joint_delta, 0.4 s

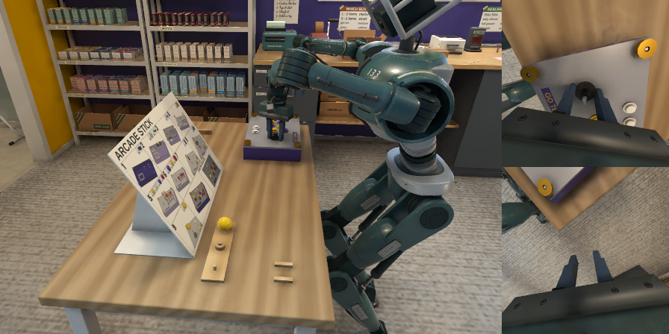R joints 101 95 -90 124 -85 99 -37, 311 -409 122, 0 0 -100, 92 -38 0, 29. L joints 109 3 -111 93 -71 70 -32, 397 -55 68, 0 0 -100, 91 -42 0, 35. Torso joints 325. Base. Camera 373 1076 572, 9 -87 -49, -100 -10 0

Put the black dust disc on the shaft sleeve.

R500500500499500500500500 L499500499500499499500512 B500500500
